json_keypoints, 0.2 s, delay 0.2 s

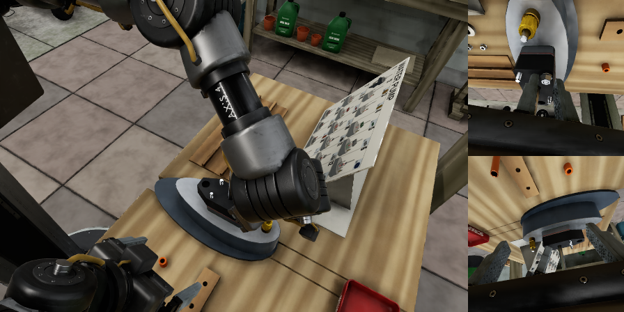R 469 -9 992, 17 56 -81, -96 29 0, 110. L 544 159 947, -42 21 -88, -45 -89 0, 22. Base. Camera 602 -128 1468, -18 61 -77, 94 34 5
{"right": {"points": [448.1, -76.6, 1089.0, 530.8, -27.9, 992.0, 406.6, 10.1, 992.1]}, "left": {"points": [593.6, 133.6, 1052.9, 534.2, 140.2, 946.8, 553.2, 177.7, 946.8]}, "base": [0.0, 0.0, 0.000]}

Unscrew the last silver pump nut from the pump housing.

{"right": {"points": [448.2, -76.5, 1089.0, 530.9, -27.9, 991.9, 406.6, 10.2, 992.1]}, "left": {"points": [583.0, 118.7, 1052.9, 528.7, 144.5, 946.9, 559.2, 173.6, 946.7]}}
